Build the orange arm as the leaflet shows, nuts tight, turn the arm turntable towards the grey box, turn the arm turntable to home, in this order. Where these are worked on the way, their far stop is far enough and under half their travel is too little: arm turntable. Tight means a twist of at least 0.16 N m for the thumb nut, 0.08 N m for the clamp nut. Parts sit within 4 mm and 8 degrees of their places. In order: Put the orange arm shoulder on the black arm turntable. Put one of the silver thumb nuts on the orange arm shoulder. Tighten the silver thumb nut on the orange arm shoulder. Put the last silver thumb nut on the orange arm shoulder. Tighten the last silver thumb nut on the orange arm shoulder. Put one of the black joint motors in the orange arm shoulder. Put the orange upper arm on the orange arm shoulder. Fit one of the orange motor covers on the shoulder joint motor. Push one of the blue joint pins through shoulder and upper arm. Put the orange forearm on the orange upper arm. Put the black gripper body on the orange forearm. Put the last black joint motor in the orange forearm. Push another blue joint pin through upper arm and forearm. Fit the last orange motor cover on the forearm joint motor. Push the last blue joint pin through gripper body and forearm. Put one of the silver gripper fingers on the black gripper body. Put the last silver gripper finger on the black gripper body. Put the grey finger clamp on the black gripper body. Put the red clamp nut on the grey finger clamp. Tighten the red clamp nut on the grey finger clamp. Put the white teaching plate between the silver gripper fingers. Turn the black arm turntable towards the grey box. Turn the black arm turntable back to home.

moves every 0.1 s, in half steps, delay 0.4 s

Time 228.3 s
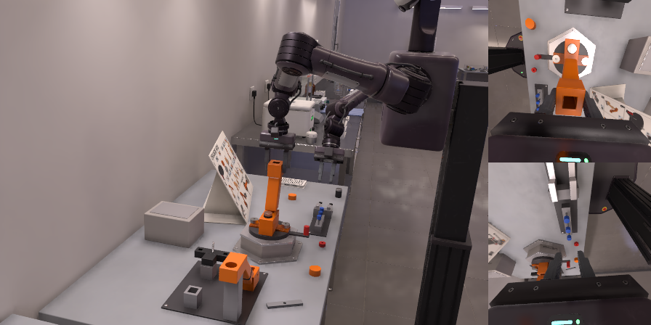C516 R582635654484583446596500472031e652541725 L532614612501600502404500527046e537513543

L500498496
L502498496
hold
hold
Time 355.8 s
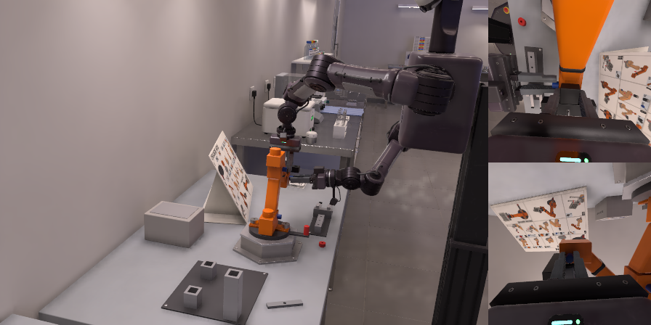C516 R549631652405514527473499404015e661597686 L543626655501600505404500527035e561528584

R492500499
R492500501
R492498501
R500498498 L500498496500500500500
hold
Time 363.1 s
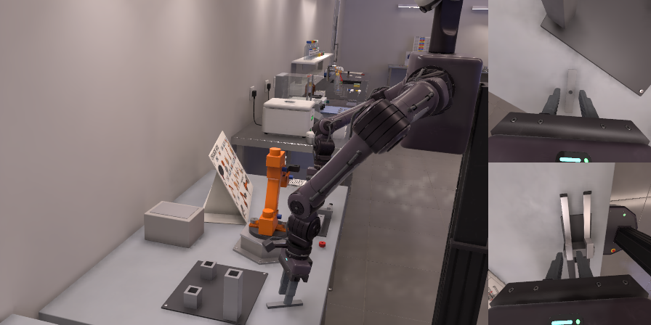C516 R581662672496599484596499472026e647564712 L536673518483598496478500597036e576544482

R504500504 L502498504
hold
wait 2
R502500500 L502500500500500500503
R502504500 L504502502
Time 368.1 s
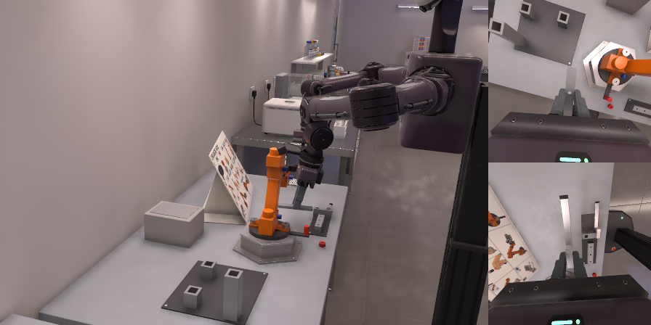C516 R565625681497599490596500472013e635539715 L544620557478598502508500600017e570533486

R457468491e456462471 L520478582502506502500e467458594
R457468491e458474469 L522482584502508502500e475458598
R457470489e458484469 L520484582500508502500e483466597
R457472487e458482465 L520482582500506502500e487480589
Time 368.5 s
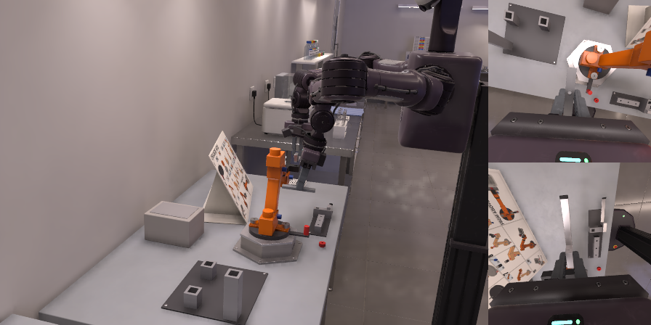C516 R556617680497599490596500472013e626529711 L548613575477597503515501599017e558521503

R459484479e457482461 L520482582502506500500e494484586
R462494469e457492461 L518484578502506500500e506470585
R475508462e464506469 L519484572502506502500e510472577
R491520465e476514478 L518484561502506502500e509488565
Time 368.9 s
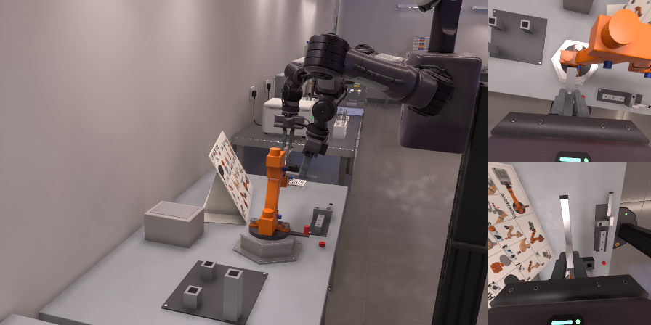C516 R545610678497599490596500472013e618522705 L551609593476597504520501598017e552511525

R498522476 L516488549500504502500
R499518486 L511492535500504502500
R501508492 L507496517
hold
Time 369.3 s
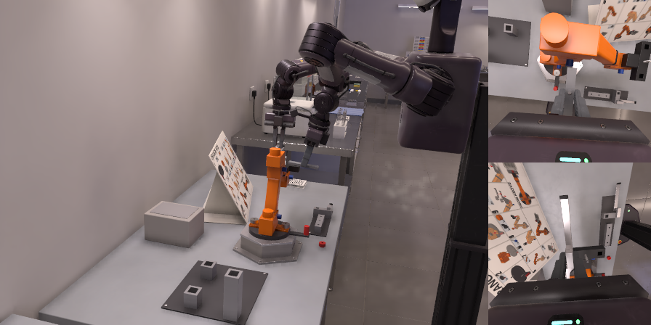C516 R537609672497599490596500472013e610520698 L555605611475597506524500597017e552506544

R502498496
hold
hold
hold
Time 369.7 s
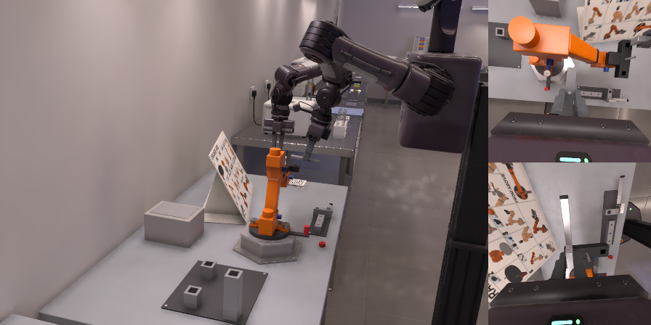C516 R536614669497599490596500472013e608522696 L557604620474596506527501596017e553505552

L500498498
L500498496
hold
hold
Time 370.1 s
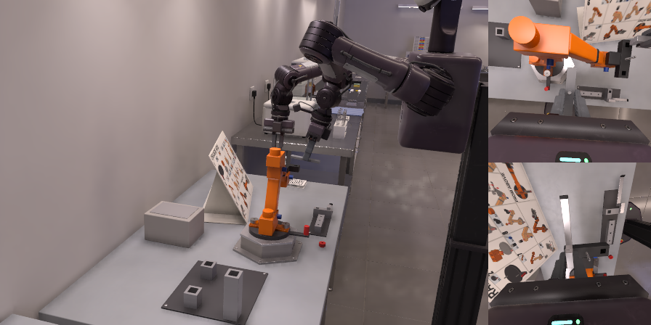C516 R536614669497599490596500472013e608522696 L557604619474596507527501596017e553505552

hold
hold
R502500498
R500500496
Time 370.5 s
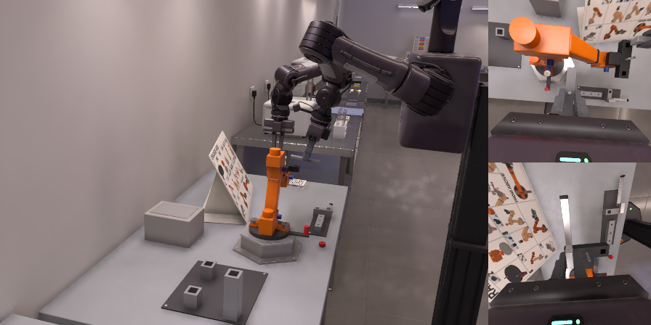C516 R536614669497599490596500472013e608522696 L557604619474596507527501596017e553505551

R500502496
R502504494
R502506496
R502506496
R502506496
R502506498
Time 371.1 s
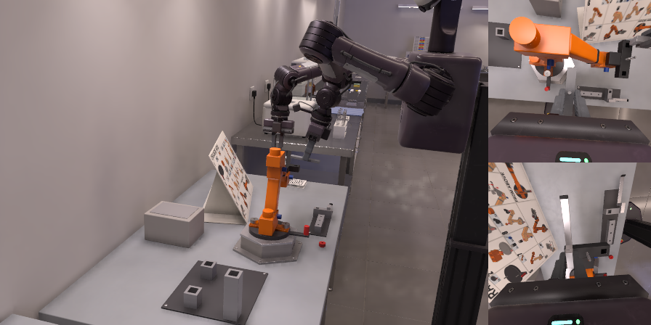C516 R536614669497599490596500472013e608523696 L557603619474596506527501596017e553505551

R502506498
R502506498
R502506498
R502508498
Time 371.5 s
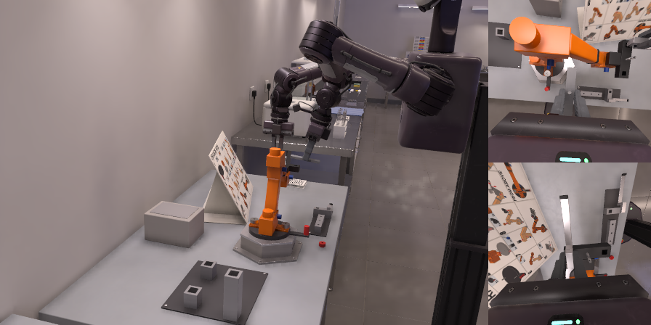C516 R536616668497599490596500472013e607523696 L557604619474596507527501596017e553505551

R502508498
R502506498
R502506498
R502508498
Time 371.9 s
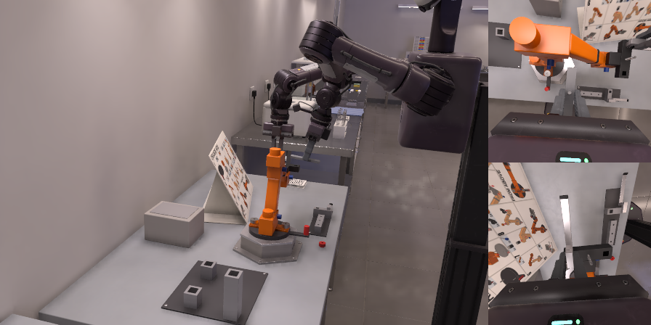C516 R536618668497599490596500472013e607524696 L557604619474596507527501596017e553505551

R502508498
R502508498
R502510496
R502498498
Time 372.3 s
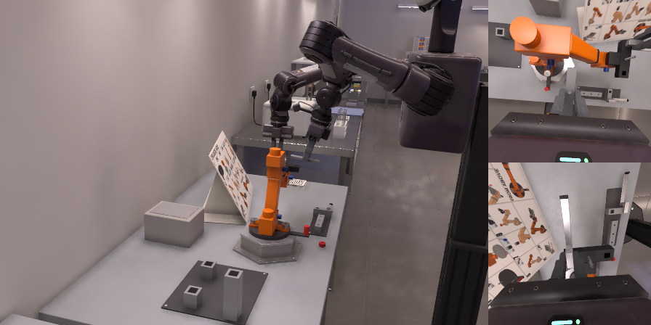C516 R536619668497599490596500472013e607525696 L557603619474596507527501596017e553505551

hold
hold
hold
hold
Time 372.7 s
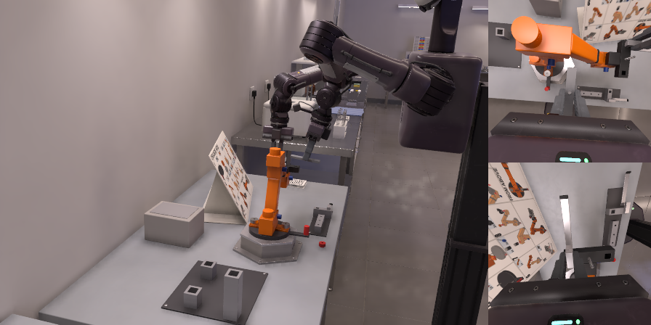C516 R536621668497599490596501472013e607526695 L557603619474596507527501596017e553505552

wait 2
R502500496
hold
R502502496
R502504496
R502504496
R502504496
R502506496
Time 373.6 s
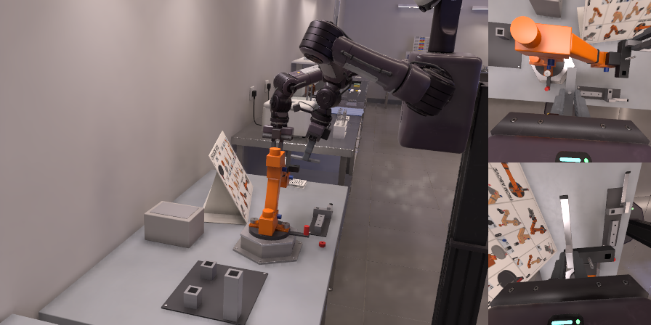C516 R536620668497599490596500472013e607526696 L557603619474596506527501596017e553505551

R502508496
R502508496
R502508496
R502508496
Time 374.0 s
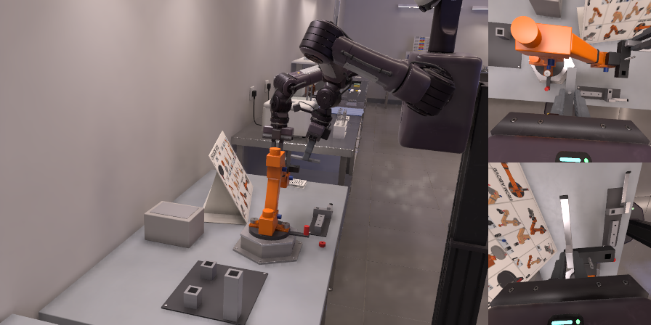C516 R536621668497599490596500472013e607526696 L557603619474596506527501596017e553505552

R502510496
R502510496
R500498498500500500500
R502498496
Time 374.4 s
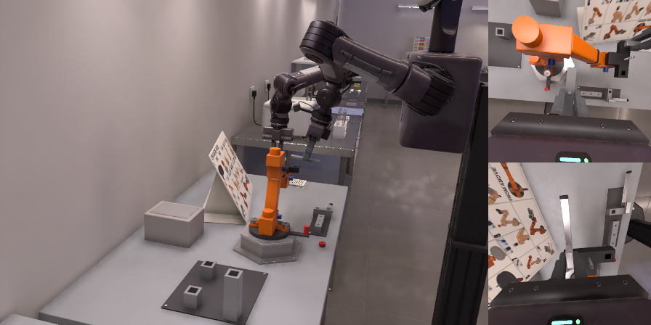C516 R536621668497599490596501472013e607527696 L557603619474596506527501596017e553505552

hold
hold
hold
hold
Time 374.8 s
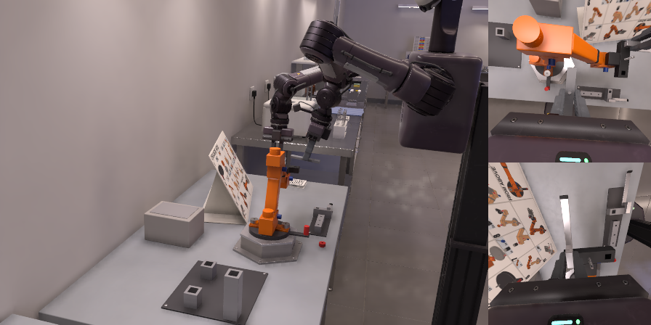C516 R536621668496599489596501473013e607527696 L557604619474596506527501596017e553505552

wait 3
R502504496500500500500
R502504496498500500500
R502504496498500500500
R502504496498500500500
R502502498498500502500
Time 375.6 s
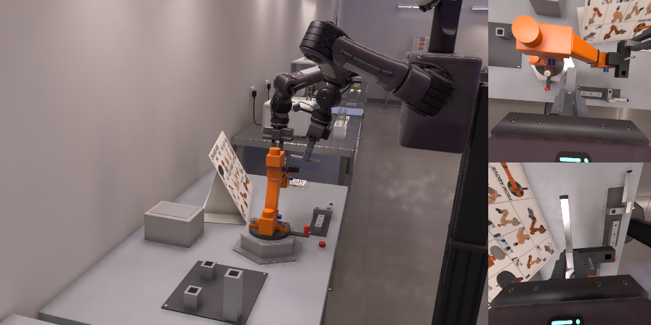C516 R536621668496599489596501473013e607527696 L557603619474596506527501596017e553505551

hold
hold
hold
hold
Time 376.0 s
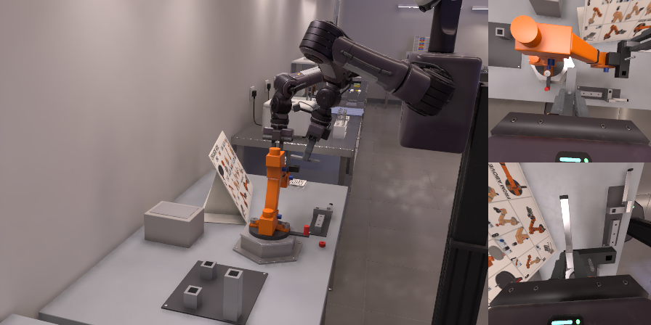C516 R536622668496599487596500473013e607527696 L557604619474596506527501596017e553505551

R502498496
R502496496500500500515
R502496496500500500511
hold
hold
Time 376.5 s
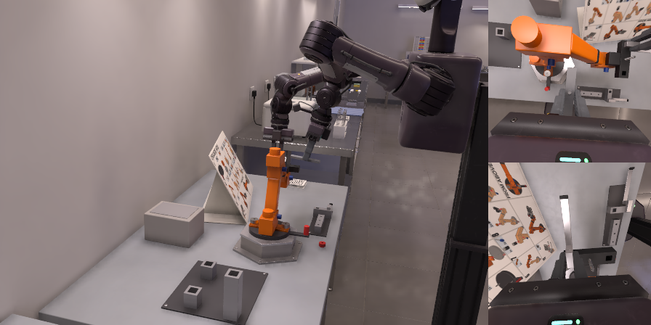C516 R536622668496599487596501473013e608528697 L557603619474596506527501596017e553505551

hold
hold
hold
hold
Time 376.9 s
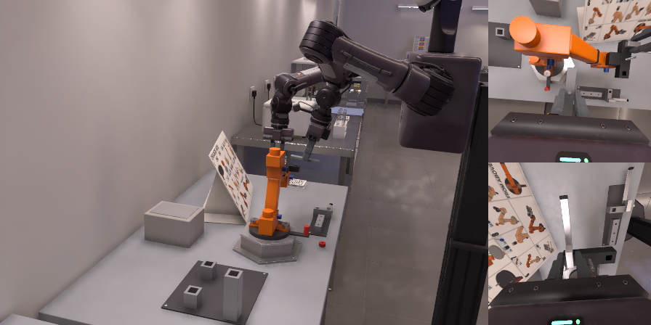C516 R536621668496599486596500473027e608527697 L557604619474596506527501596017e553505551

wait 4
R502482500
R506466502
R519456509
R537458517500500500504
R563476523498502500500
R582498526
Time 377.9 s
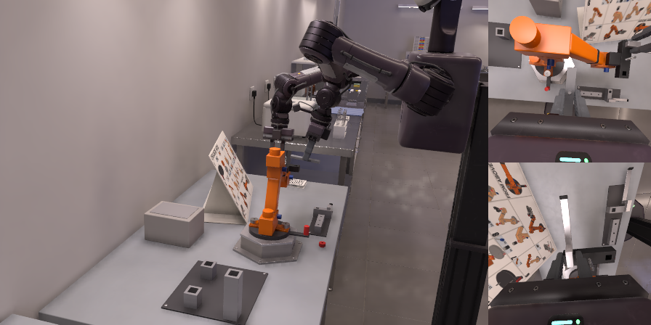C516 R536620668496599487596500473024e608527697 L557604619474596506527501596017e553505551

R590508527498500500500
R590510525498500500505
R589520517498500500500e570506533
R586532506498500500497
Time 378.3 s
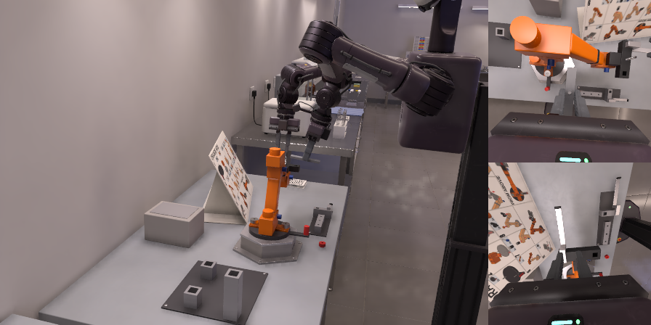C516 R544612672495599486596501472024e616523704 L557604619474596507527501596017e553505551

R577544496
R569554487
R562564480500500498507
R554568474
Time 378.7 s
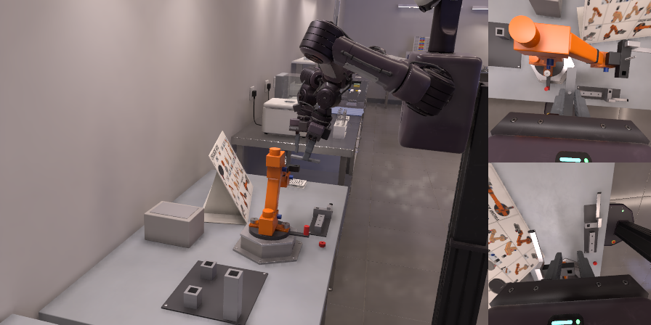C516 R564616678495599485596501472029e634525714 L557604619474596506527501596017e553505551

R550572472
R548572471e502526500
R540576477e492526497
R529580482e484532495
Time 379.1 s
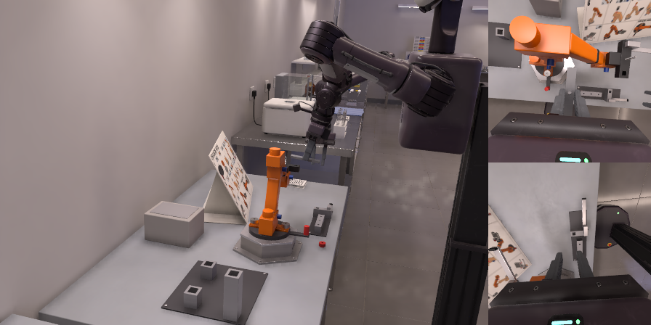C516 R579628676495599484596500472026e644530718 L557603619474596507527501596017e553505551

R517580489e478536492
R504570496e475532490
R500554496e479526490
R502538496e484518493
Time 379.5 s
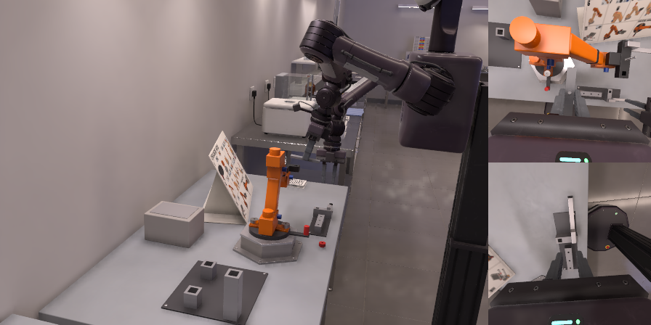C516 R589645671496599484596500472026e645536718 L557603619474596506527501596017e553505551

R502518498
hold
hold
hold
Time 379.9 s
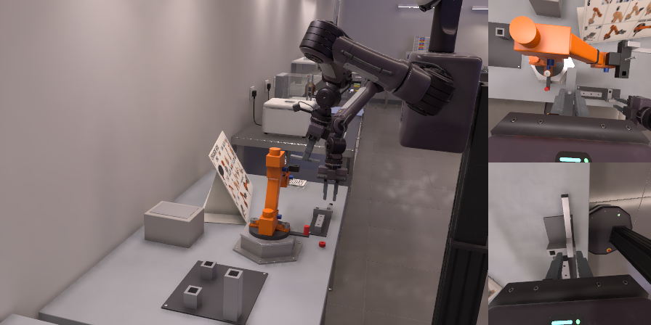C516 R591661670496599484596499472026e641544716 L557603619474596506527501596017e553505551

hold
hold
R500498496
hold
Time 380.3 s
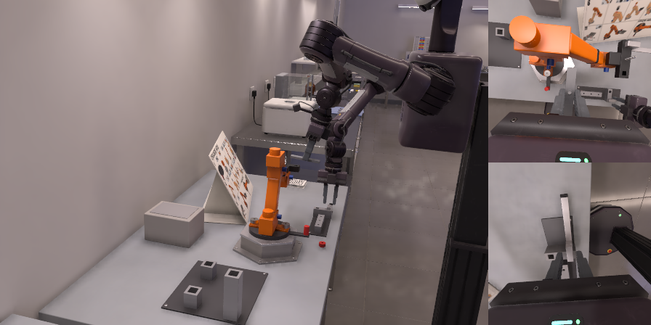C516 R592663670496599484596500472026e640545716 L557603619474596506527501596017e553505552

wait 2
R500502498
R500506500500500500503
R502508500
R504510500
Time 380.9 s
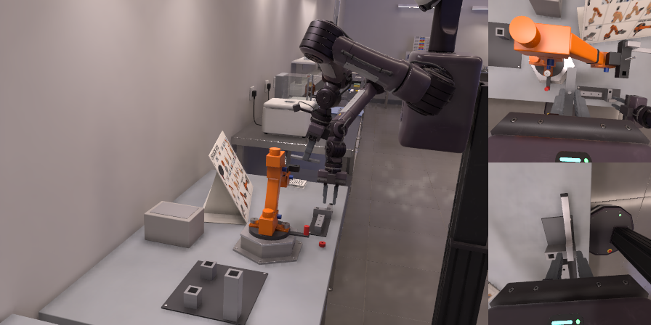C516 R591663670496599484596500472026e640545716 L557603619474596506527501596017e553505552

R504510500
R502510500500498500497
R500508500
R502506498
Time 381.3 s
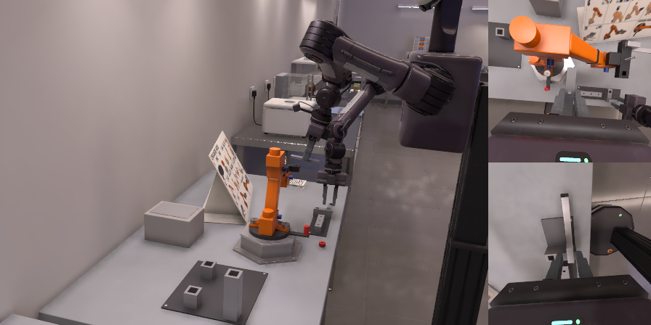C516 R591665670496599484596500472026e639545716 L557604619474596506527501596017e553505552

R502502498
hold
R500498498500500502477
hold
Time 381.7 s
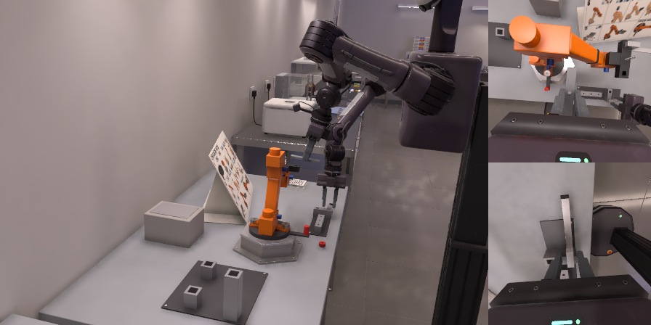C516 R591667670496599484596499473028e639547715 L557603619474596506527501596017e553505552

hold
hold
hold
hold
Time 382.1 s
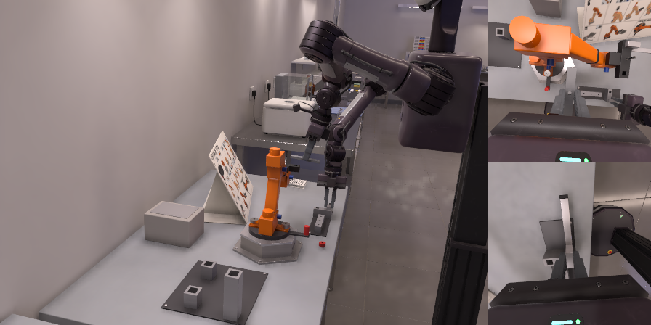C516 R592668670495599484596500473013e639547715 L557603619474596506527501596017e553505552

R502486500
R502470500502500500500
R500454502
R498442504504500498500
R492434501
R484430501e500466504
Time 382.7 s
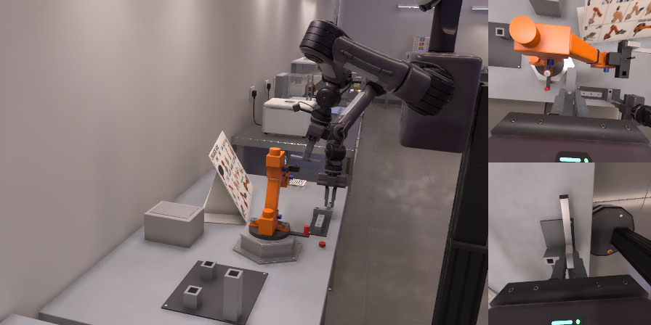C516 R592666670495598483596500473013e640546716 L557604619474596506527501596017e553505551

R478428502
R476430504
R474430504
R472430502
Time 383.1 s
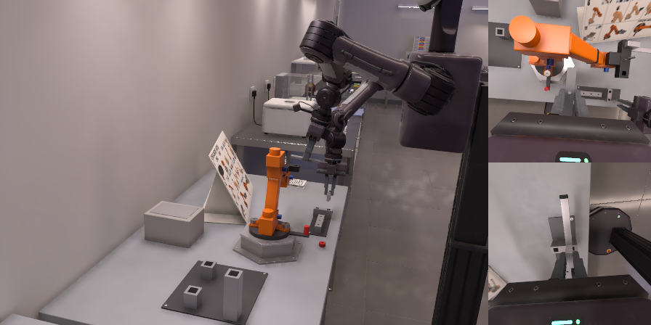C516 R590652671495599485596500473013e643541717 L557604619474596506527501596017e553505552

R468432500502500498500
R464434497
R460436495e471470490
R459438491
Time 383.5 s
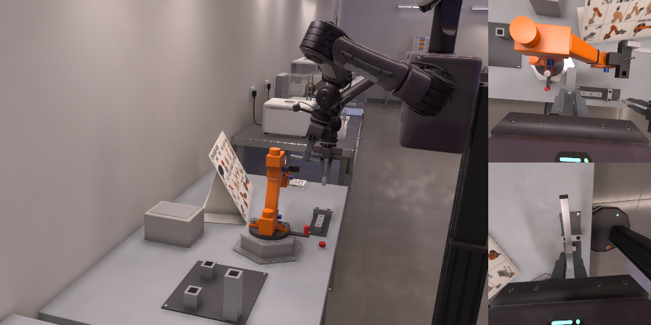C516 R584637673496599485596500473013e644534718 L557603619474596506527501596017e553505551

R453442487
R449446482
R447452478
R448460476
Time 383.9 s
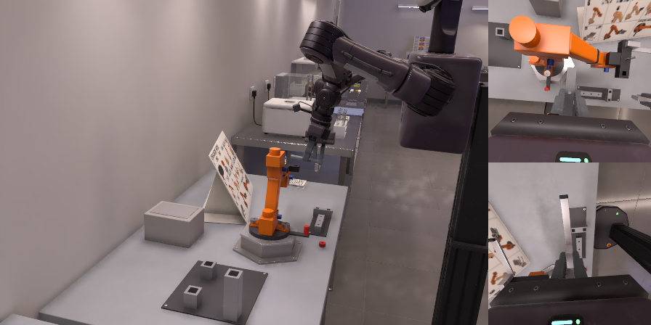C516 R576622673496599486596500473013e640528717 L557604619474596506527501596017e553505551

R450484470
R458510469
R474522476
R487522485
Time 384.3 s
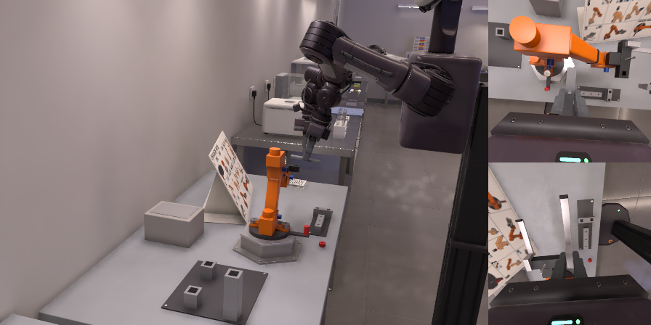C516 R564611669496599486596500473013e631523713 L557603619474596506527501596017e553505551

R497514492
hold
hold
hold
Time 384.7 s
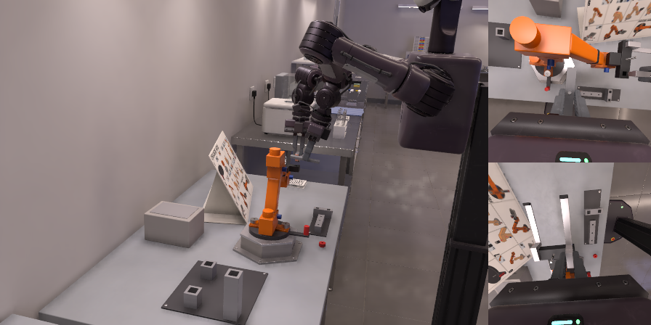C516 R556613664497599486596499473013e622523708 L557604619474596506527501596017e553505551

hold
hold
R502500498
R502502500
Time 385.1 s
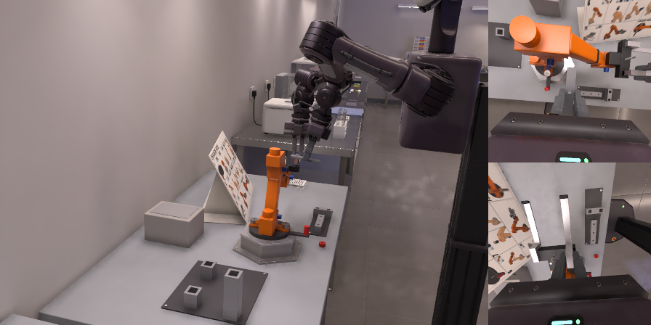C516 R555615663496599486596500473013e621524707 L557603619474596506527501596017e553505551

R504504500
R504504498
R502506498
R500506498e492498495
R502506496
R502504496
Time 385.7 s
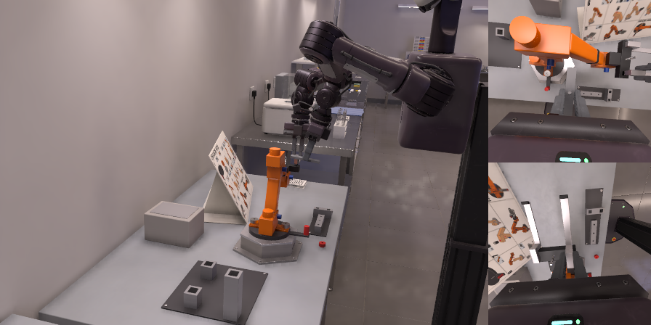C516 R555615663496599486596500473013e621525708 L557604619474596506527501596017e553505551

R502506498
R502506498
R502506498
R502504498
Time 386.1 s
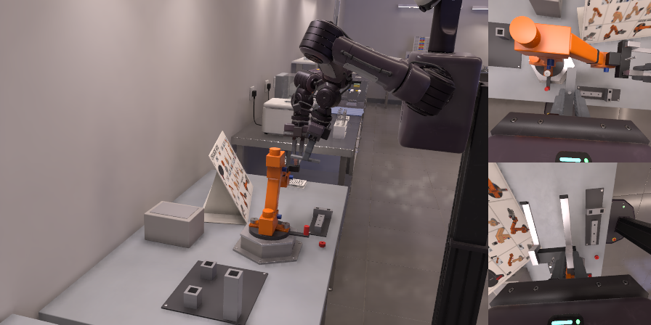C516 R555617663496599486596500473013e621525707 L557603619474596506527501596017e553505552

R502504498
R502506498
R500506498
R500504498
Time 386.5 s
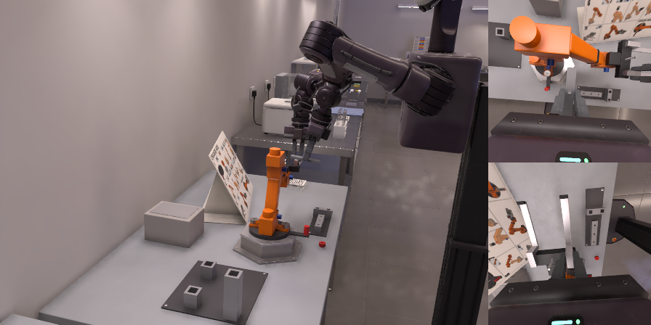C516 R555619663497599486596500473013e620526707 L557604619474596506527501596017e553505552

R502506498
R502506498
R502506498
R502506498
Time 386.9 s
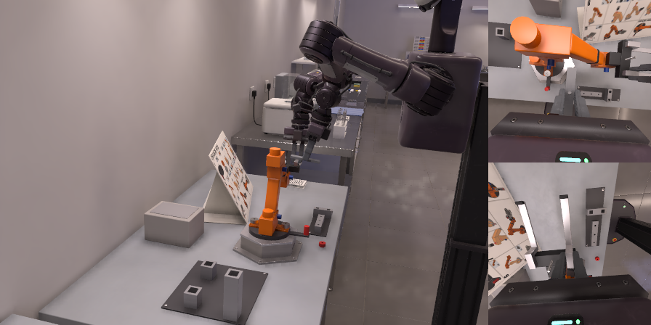C516 R555620663496599486596500473013e620526707 L557603619474596506527501596017e553505552

R502506498
R502506498
hold
hold
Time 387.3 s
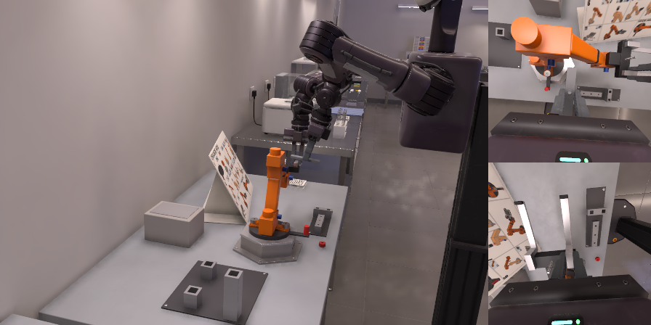C516 R555621663496599486596500473013e620527707 L557603619474596507527501596017e553505552

R502500498
R502498498502502500515
R502498498502502500511
hold
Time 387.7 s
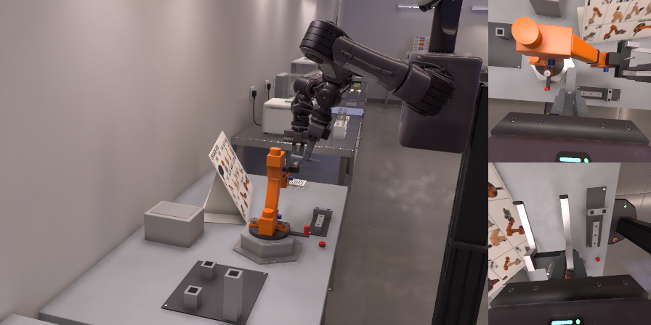C516 R555622663496599486596500473013e620527707 L557603619474596506527501596017e553505552

hold
hold
hold
hold
hold
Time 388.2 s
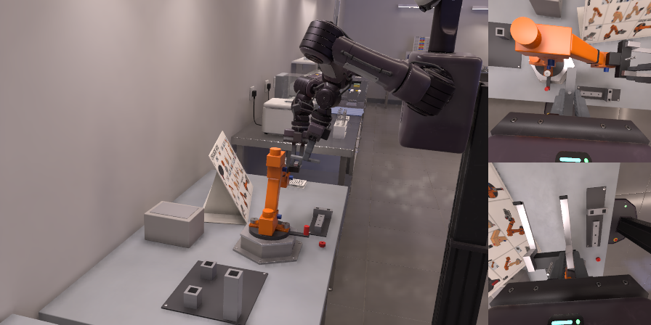C516 R555622663496599486596500472022e620527707 L557604619474596506527501596017e553505552

hold
R504486500
R506474502
R514462507
R525458510500500500505
R545476517
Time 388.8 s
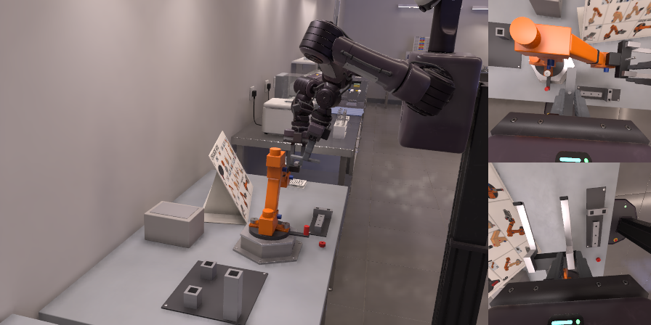C516 R555622663496599487596500472024e620527707 L557603619474596506527501596017e553505552

R561498520500498500503
R567510523e552500524
R567512523500500498500
R567512523 L498500506
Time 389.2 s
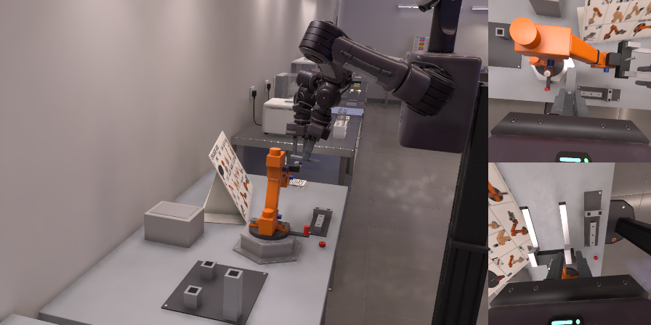C516 R558615665496599487596500472024e624524710 L557604619474596507527501596017e553505551

R565514521500500500503 L495500516
R565520517 L494500526498500498500
R563526511502500498505 L492500533498500496500
R552538498 L489500539498500496500
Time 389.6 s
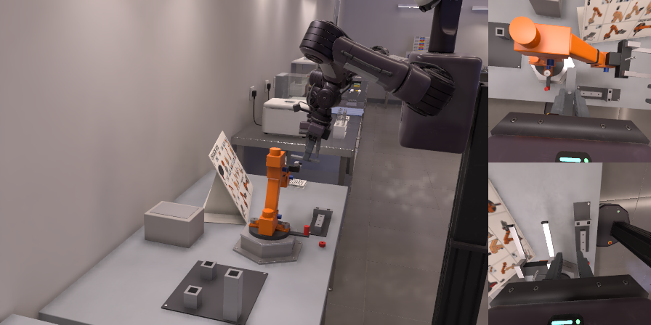C516 R572616671496599487596500473027e637525716 L557604619474596506527501596017e553505551

R540550481500500500506 L487500543498500498500
R522556470 L485502545498500498500
R509556461e462516495 L487502543498500496500
R501556458 L487500545498500496500
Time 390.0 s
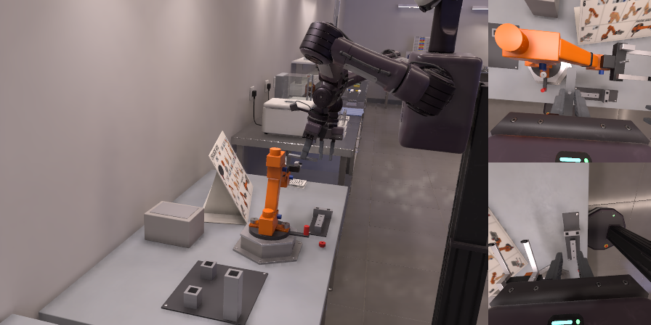C516 R586621675496599487596500472027e650528719 L555604625476597505527501596017e554506556

R499556456500500500504 L487500545496500498500
R501556458 L489502545496500498500
R501554458 L489502545498500498500
R501554458 L489504545500500498500
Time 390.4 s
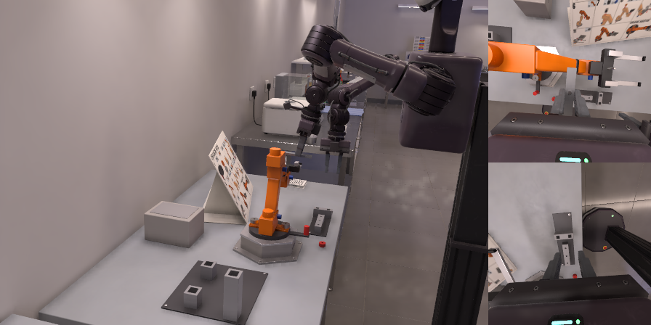C516 R592633670497599487596500473033e649532719 L552604636479598503527503596017e556508566

R499552454502500500503e451530480 L489506545
R496548450e448530476 L491508545
R492542449500500502500e454530475 L491508541
R496524468 L496504524
